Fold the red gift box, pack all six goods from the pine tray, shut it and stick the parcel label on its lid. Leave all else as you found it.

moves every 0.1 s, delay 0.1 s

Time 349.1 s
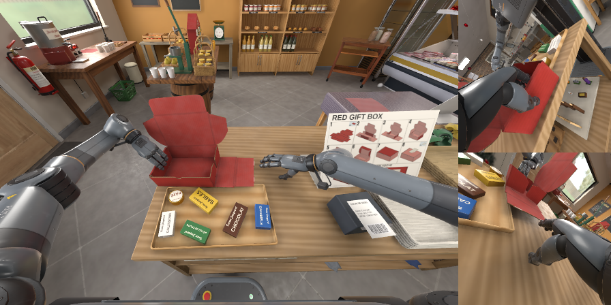C546 R549634344483598512418479553080t517539623i532632608m506639613r479633608e622563255 L421629357536593502426527561004t517454622i526426625m506441629r487446619e397575292 E500546

Li501507499r500501500
Li501507499r500502499
Li501507499
R501499499t500501500 Li501508499r500499500
R501498497 Li501508499r500500501
Li501508499r500501500
Li501507499
Li501507499r500498500
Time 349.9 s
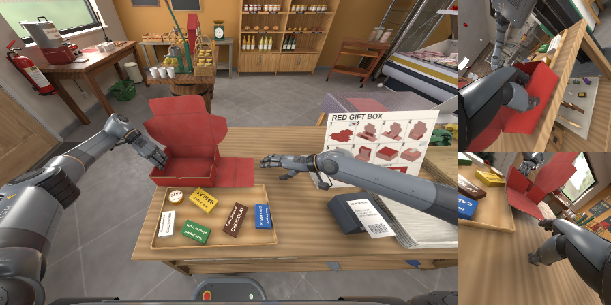C546 R549633343483598512418479553080t517539623i532632608m506639613r479633608e622562255 L421629357536593502426527561004t517454622i526426625m506441629r487445620e397575292 E500546

Rt500499500 Li501508499
Lt495470483i501507499r500501500
Li501507499r500503499
Li501507499
Lt495470482i501508499r500499500
Rt500501500 Li501508499
Li501508499
R498502498498499498500 Li501507499r500502500
R496504497496498495500 Lt496470483i501507499
R493505497496498493500 Li501507499
R489505497496497492500t500499500 Li501508499r500497501
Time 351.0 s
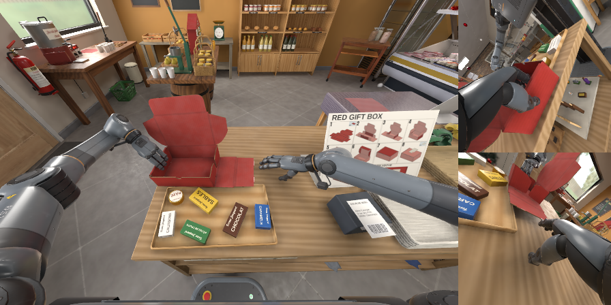C546 R548634343488599508416486552080t517539623i532632608m506639613r479633608e621563257 L421629357536593502426527561004t517454622i526426625m506441628r487447620e397575292 E500546

R486504497497497494500e495505513 Li500508499r500496501
R485503498499497498500 Li501507499r500497501
R484501499500497501500 Li501507499r500501499
R484500500501498502500 Li501507499r500504499
R485499501502499504500t500501500 Li501507499
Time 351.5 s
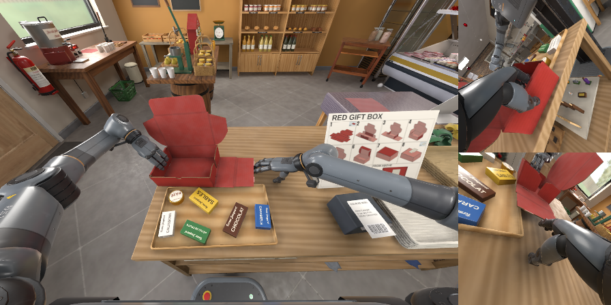C546 R541636341493600504412492548081t517539623i532632608m506639613r479633608e619567262 L421629357536593502426527561004t517454622i526426625m506441629r487444620e397575292 E500546

R485498500503499506500 Li501507499
R486496501504499507500 Li500508499r500496501
R487494501505500508500m500500501
R489493502504500508500 Li501507499r500497501
R490492503504500507500t500499500 Li501507499r500503499
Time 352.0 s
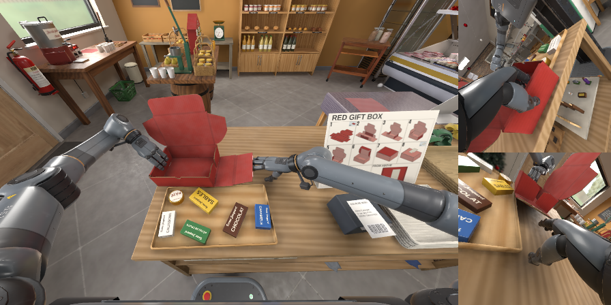C546 R533634342481598510414478546080t517539623i532632608m506639614r479633608e618570261 L421629357536593502426527562004t517454622i526426625m506441629r487443621e397575292 E500546

R492493503503500506500m500501499 Li501506499r500504498
R493495502502500504500 Lt497470483i501507499r500502499
R496497501501500502500m500502497 Li501507499
Rm500503496 Li501506499r500501500
Li501506499r500501500
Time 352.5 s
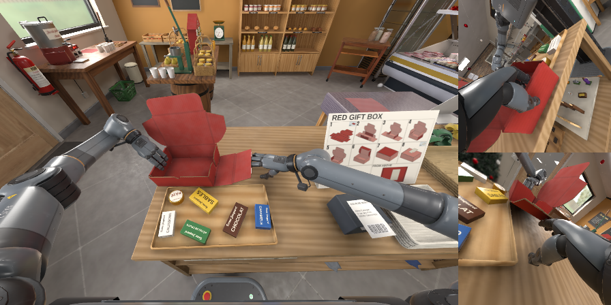C546 R529632344473595514416470545081t517539623i532632608m506640613r479633608e618571261 L421629357536593502426528562004t517454622i526426625m506441629r487446620e397575292 E500546

Rm500501498
Rt500501500m500499501 Li501506499r500498501
R499499501501500501500m500497504 L500500500500500501500
R498498503m500496505 L501500500500498502500
R497498504501499501500m500495505 L502500501499496503500
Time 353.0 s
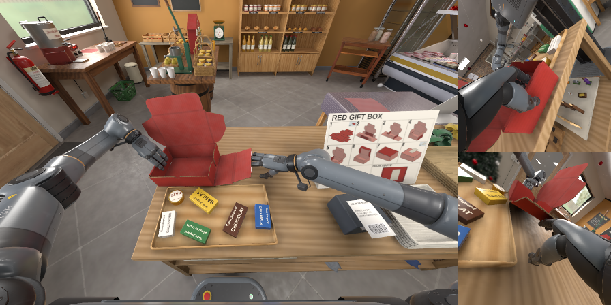C546 R529631344472595515416468545080t517539623i532632608m506640613r479633608e618571261 L421629357536593502426527561004t517454622i526426625m506441629r487445620e397575292 E500546

R496497504501499501500 L502500501498495504500
R495497505501499502500m500501500 L502499501498494505500
R495496505501499502500m500505496 L502499501498494505500
R496496505501499502500m500505495 L502500501498495505500
R496497505t500499500m500504495 L502500501498496505500i501503500
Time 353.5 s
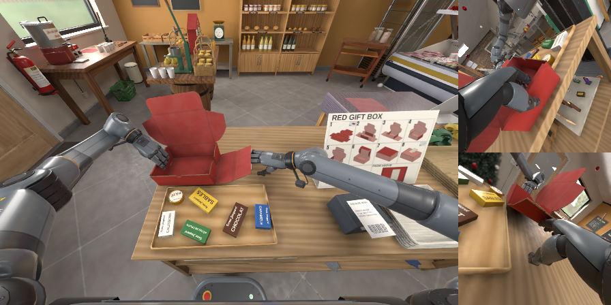C546 R526629347469594516416465543079t517539623i532632608m506638615r479633608e617573263 L422629357529596502418523552004t517455623i526428625m506441629r487445620e394575289 E500546

R495497504501499502500m500504495 L502500500499498506500
R496497503501499502500m500504496 L503500500500501507500
R497498502501499502500m500503497 L504500500500503507500
R497498502m500501500 L504500500500503507500t498467481i501502499
R497498501501499501500m500498503 L504500500500502507500
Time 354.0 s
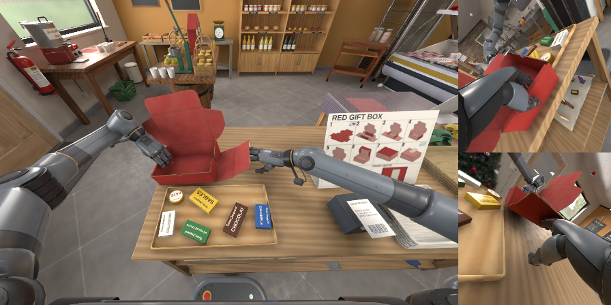C546 R524628349465592517417461541082t517539623i532632608m506641611r479633608e616575264 L423629358517599501416514553005t517456623i526429625m506441628r487445620e393572290 E500546

R498498501501499502500m500496505 L504500501500501508500
R498498501501499502500t500501500m500495505 L504501500500500508500
R497497501501499501500i500502498 L504501500500500508500
R497497501501499501500i500504496m500500499 L503501500499500507500
R498498501m500503497 L502501500499500505500
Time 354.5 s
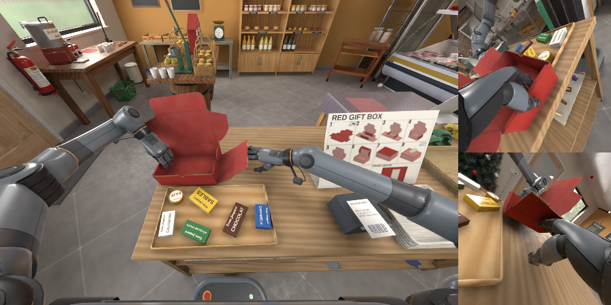C546 R523627349463591518417459539077t517539623i532630610m506636617r479633608e615576265 L425629358506600501415504553005t517457623i526429624m506441628r487445620e393570290 E500546

R499500501500499501500i501507494
Ri501507494
Rt500499500i500504496m500501499
Ri500502498
Ri500498502
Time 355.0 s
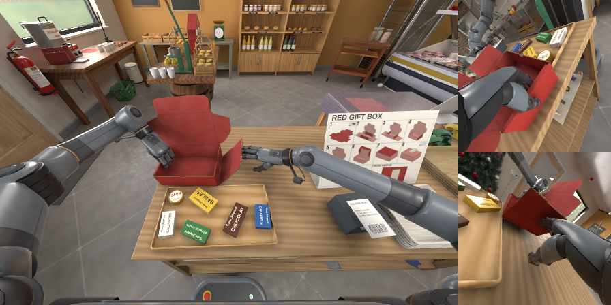C546 R522627349462591518417458538081t517539623i532634605m506639613r479633608e615577265 L425629358503600501415502553005t517457623i526429624m506441628r487445620e393569290 E500546

R498498501500499502500i499496504 L500502500499500502500
R495496503501498503500i499496504 L500502501499500503500
R492494504502496504500i499496503 L500501501500499503500
R490493504502494505500t500501500i500499501 L501501501500499503500
R488494503502494505500i500502498m500503498 L500501500499499503500
